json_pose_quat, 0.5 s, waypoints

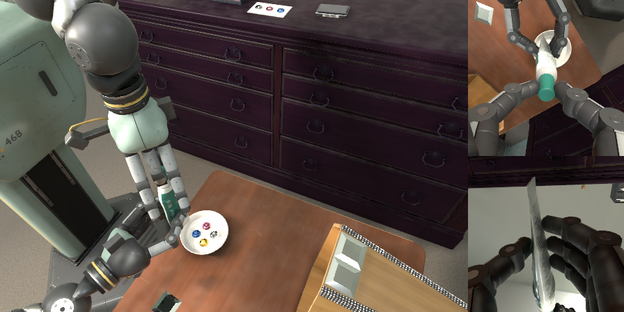R 448 -8 163, 24 97 1, -97 24 -1, 11, tips 0 -21 145, 23 5 145, 0 7 146, -23 9 147. L 456 -4 296, 1 0 -100, -76 65 -1, 11, tips 0 16 144, 23 -85 142, 0 -13 146, -23 -89 140. Camera 757 -224 698, -37 56 -75, 88 47 -8
{"right": {"position": [0.448, -0.008, 0.163], "rotation": [0.560, -0.437, 0.552, 0.437], "gripper": 0.011, "thumb": [0.000, -0.021, 0.145], "index": [0.023, 0.005, 0.145], "middle": [0.000, 0.007, 0.146], "ring": [-0.023, 0.009, 0.147]}, "left": {"position": [0.456, -0.004, 0.296], "rotation": [0.005, -0.416, 0.909, -0.003], "gripper": 0.011, "thumb": [0.000, 0.016, 0.144], "index": [0.023, -0.085, 0.142], "middle": [0.000, -0.013, 0.146], "ring": [-0.023, -0.089, 0.140]}}

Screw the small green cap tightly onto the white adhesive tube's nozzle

{"right": {"position": [0.448, -0.007, 0.164], "rotation": [0.560, -0.437, 0.551, 0.437], "gripper": 0.000, "thumb": [0.000, -0.011, 0.141], "index": [0.023, 0.000, 0.143], "middle": [0.000, 0.002, 0.144], "ring": [-0.023, 0.002, 0.144]}, "left": {"position": [0.455, -0.004, 0.293], "rotation": [0.005, -0.317, 0.948, 0.001], "gripper": 0.000, "thumb": [0.000, -0.008, 0.131], "index": [0.023, -0.080, 0.144], "middle": [0.000, 0.024, 0.123], "ring": [-0.023, -0.086, 0.141]}}
